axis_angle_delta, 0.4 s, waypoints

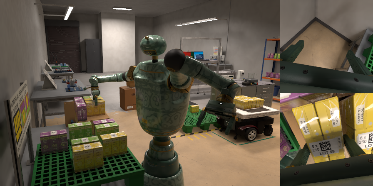R 217 -655 345, 0 -1 -100, -23 -97 1, 81. L 220 559 514, 74 16 -66, 21 -98 0, 110. Base. Camera 920 1043 838, -56 -80 -22, -82 57 0

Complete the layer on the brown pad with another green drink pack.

right position: 1.4 2.4 5.6
left position: 0.0 0.0 0.0
base: 0.0 0.0 0.0
